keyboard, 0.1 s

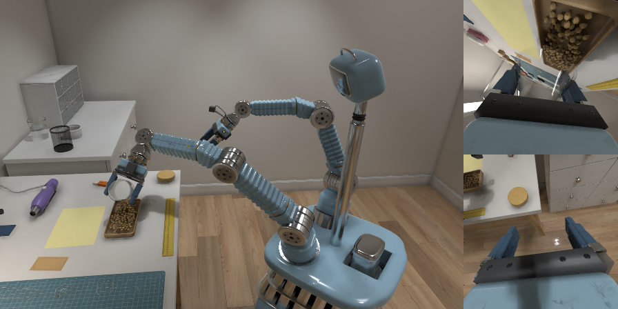R -105 620 1344, -71 70 -9, -13 -1 99, 94. L -370 655 991, -32 60 -73, 93 34 -13, 78. Camera 738, 1 44 90, 100 -2 0

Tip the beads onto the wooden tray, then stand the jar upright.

L> i1 j1 x10
